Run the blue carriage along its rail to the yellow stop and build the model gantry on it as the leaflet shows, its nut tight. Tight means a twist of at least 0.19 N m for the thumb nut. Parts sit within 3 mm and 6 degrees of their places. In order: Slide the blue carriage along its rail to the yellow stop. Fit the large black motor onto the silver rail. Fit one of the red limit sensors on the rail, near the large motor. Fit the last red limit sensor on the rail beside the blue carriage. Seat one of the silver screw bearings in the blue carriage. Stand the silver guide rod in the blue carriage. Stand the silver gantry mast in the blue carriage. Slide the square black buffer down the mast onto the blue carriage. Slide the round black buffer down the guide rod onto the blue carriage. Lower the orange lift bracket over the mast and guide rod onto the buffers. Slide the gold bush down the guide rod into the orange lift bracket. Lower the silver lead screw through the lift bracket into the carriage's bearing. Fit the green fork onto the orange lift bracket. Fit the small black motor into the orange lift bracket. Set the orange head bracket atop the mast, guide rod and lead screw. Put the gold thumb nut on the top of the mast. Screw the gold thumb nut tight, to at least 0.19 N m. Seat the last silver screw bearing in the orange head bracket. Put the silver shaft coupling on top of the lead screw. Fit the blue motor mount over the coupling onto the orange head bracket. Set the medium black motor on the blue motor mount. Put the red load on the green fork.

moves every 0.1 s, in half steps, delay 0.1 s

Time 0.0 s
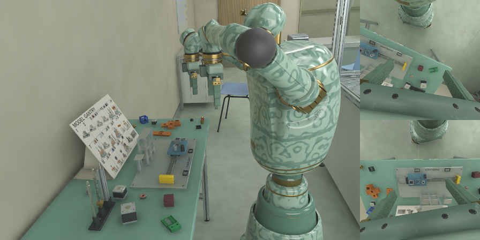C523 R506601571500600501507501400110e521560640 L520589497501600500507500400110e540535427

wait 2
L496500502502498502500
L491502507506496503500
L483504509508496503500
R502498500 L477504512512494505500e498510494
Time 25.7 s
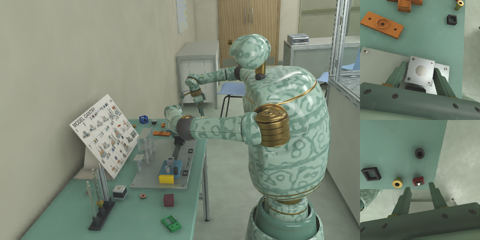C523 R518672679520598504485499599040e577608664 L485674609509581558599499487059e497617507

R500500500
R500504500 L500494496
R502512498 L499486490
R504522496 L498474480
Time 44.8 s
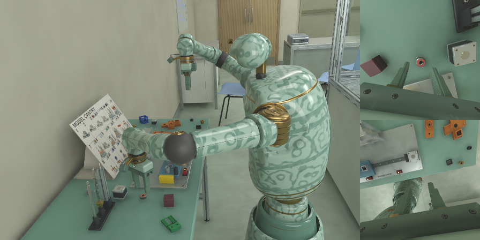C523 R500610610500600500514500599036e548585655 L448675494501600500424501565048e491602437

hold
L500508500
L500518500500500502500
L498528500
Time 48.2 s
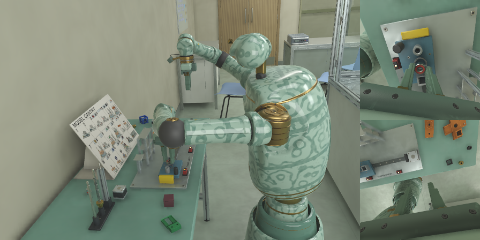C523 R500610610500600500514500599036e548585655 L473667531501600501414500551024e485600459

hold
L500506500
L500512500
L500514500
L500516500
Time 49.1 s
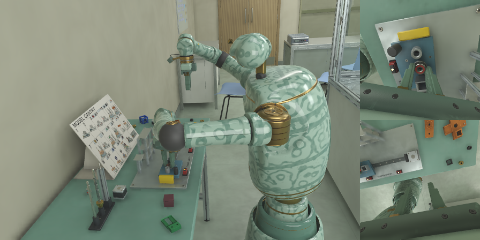C523 R500610610500600500514500599036e548585655 L473672531501600501414500551024e485603460

hold
hold
L502504500500500498510
hold
hold
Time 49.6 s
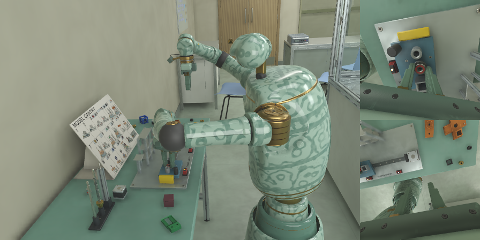C523 R500610610500600500514500599036e548585655 L473672531501600501414501551033e485603460

hold
L502496498
L500490498
L500480500
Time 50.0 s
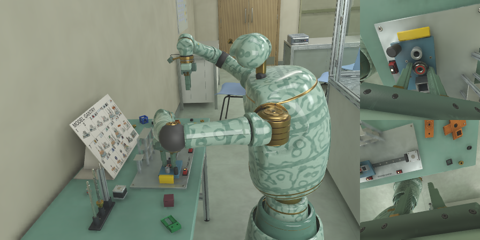C523 R500610610500600500514500599036e548585655 L473673531501600500414501551034e485604460

L498462496
L495446490500502502497
L486440481498504502500
L478440472496506500500
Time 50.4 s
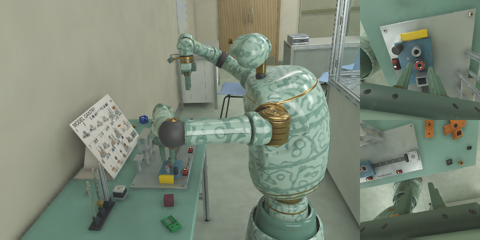C523 R500610610500600500514500599036e548585655 L472665530501600501414500551033e485599458

L471444460496508500500
L466448453496510502500
L462454449496512502500
L460458449496512502500
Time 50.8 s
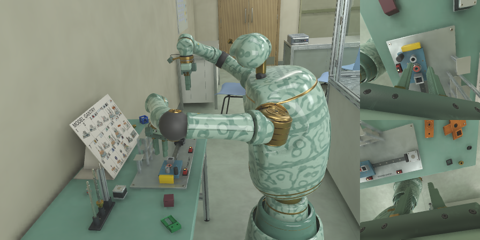C523 R500610610500600500514500599036e548585655 L466653522499600498418500557031e487590453

L458460447496512502500
L457462445496512502500
L455462444496512504500
L457464443496512504500
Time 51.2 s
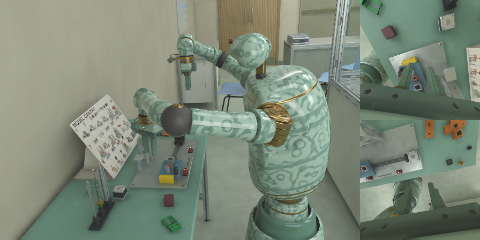C523 R500610610500600500514500599036e548585655 L457645512498600496423501563031e490584447

L457466445496512504500
L455466444496512504500
L455468444496512504500
L455470444496512504500
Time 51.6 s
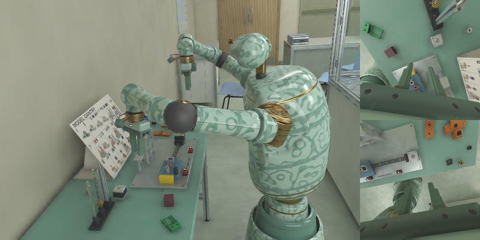C523 R500610610500600500514500599036e548585655 L447637499494600495429500571031e493580442

L453472442496512504500
L453472444496512504500
L453474442496512504500
L453474442496514504500
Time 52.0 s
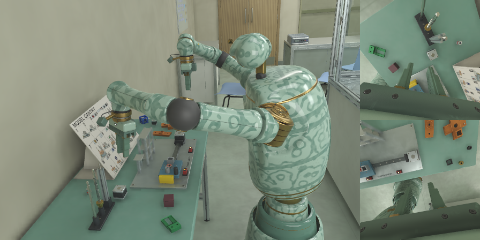C523 R500610610500600500514500599036e548585655 L435630485491599493437500578031e495577439

L453476442496514504500
L453480442497512506500
L453488442497512506500
L453496444496514504500
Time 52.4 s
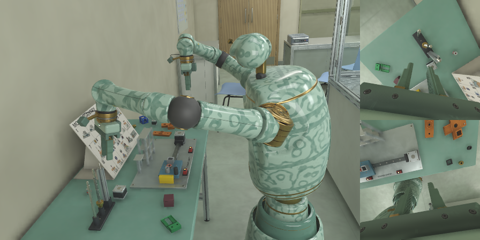C523 R500610610500600500514500599036e548585655 L425625472487599492445500584031e495576439

L460512453498512504500
L469528464498508504500
L480536474498506504500
L487534483
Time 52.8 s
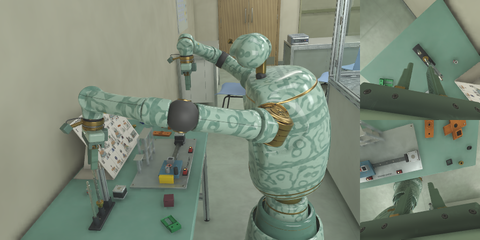C523 R500610610500600500514500599036e548585655 L416628461484598492453500588031e493580440

L493524491
L496514496
L498506498500502502500
hold
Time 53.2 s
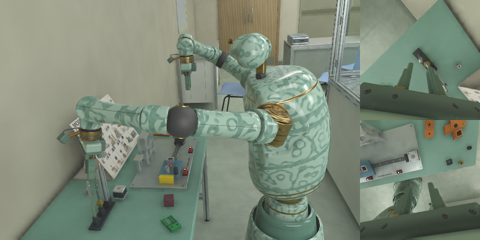C523 R500610610500600500514500599036e548585655 L414634458483598491454500589031e493583440

L502500498500500500500
hold
hold
L500506500
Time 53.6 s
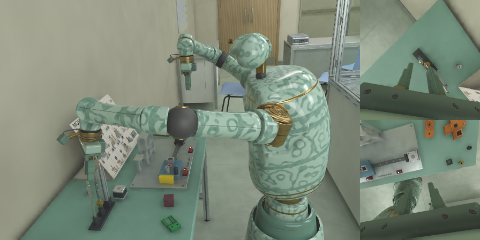C523 R500610610500600500514500599036e548585655 L414634458482598492455500589031e493583439

L498516500498500502500
L494532499
L492546497
L492544497
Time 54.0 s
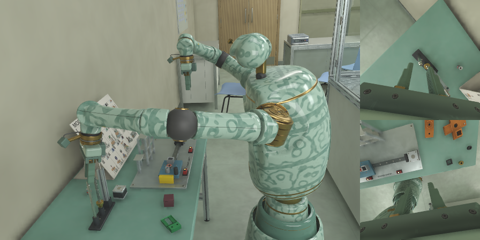C523 R500610610500600500514500599036e548585655 L413639458482598491455500589031e492586439

L492536497
L496522498
L500510498
hold
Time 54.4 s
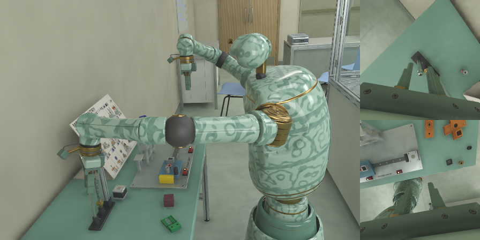C523 R500610610500600500514500599036e548585655 L411647457482598491455500589031e491590440

L500500500
L500500500500500500469
hold
L502498500
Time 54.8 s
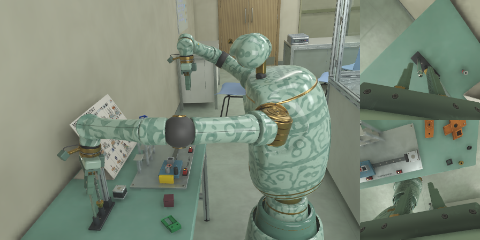C523 R500610610500600500514500599036e548585655 L411647457482598491455500589031e491590440

hold
hold
hold
L502492500
L502484500
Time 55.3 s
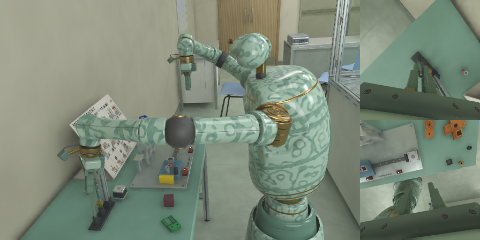C523 R500610610500600500514500599036e548585655 L411647457482598491455500589009e491590440

L502472500
L502460500
L506444498500502500500
L510430495500504500500
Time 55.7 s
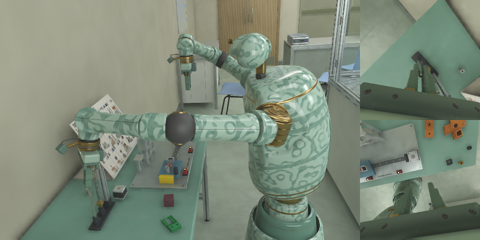C523 R500610610500600500514500599036e548585655 L411641457482598491455500589009e491588440

L516412495500508500500
L520400498500512500500
L523394506500512500500
L525400516500514500500
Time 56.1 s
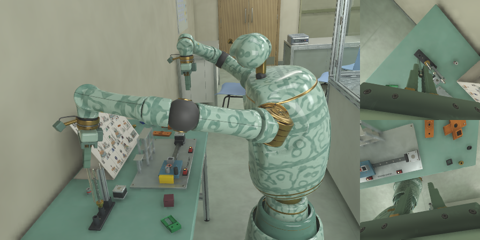C523 R500610610500600500514500599036e548585655 L414621456481598492461500592009e494578440

L535422531500522500500
L546450548500530500500
L559482563500538500500
L570510574500546500500
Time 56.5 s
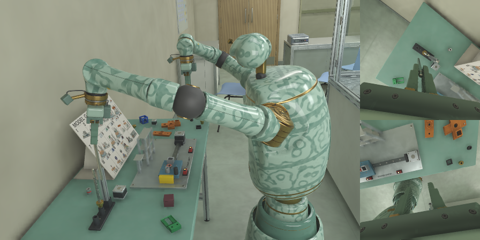C523 R500610610500600500514500599036e548585655 L421607463480598495476500597009e499569439

L577524580500550498500
L577526580502550498500
L577528580502550498500
L579530580502550498500e503506490
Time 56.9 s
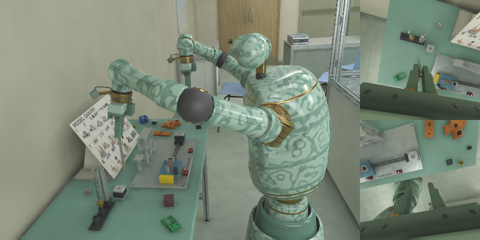C523 R500610610500600500514500599036e548585655 L439611482479598504517500599009e503569431

L579532582502550500500e500504498
L577532582502550500500
L575532580500548498500
L573534582500546498500
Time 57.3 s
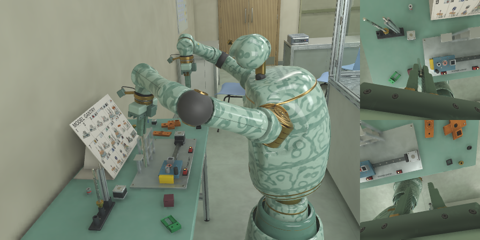C523 R500610610500600500514500599036e548586655 L455618500482598511552500585009e502570430

L565532581502542498500
L556530576502538498500
L543526561502528500500
L530522544502518500500
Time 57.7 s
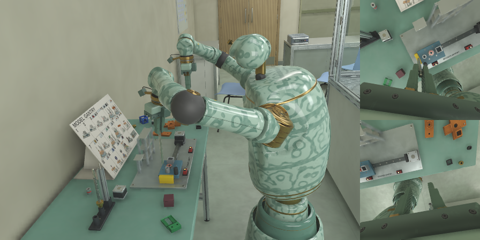C523 R500610610500600500514500599036e548586655 L468625517487598516575499566009e498572437

L518518527500512500500
L509514513500506500500
L504510504
L502508500
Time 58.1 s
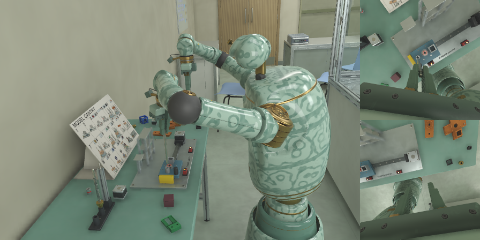C523 R500610610500600500514500599036e548586655 L472628522488598517580499560009e495574441

L502506500
L502504500
hold
hold
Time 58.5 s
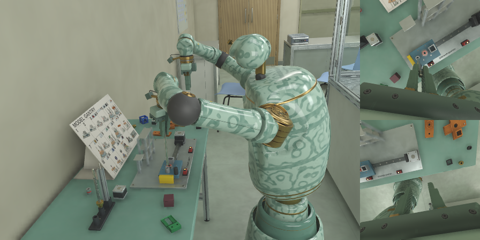C523 R500610610500600500514500599036e548586655 L472630522488598517580499560009e495575441

hold
L498502500
L496506500
L496510500
L498512500
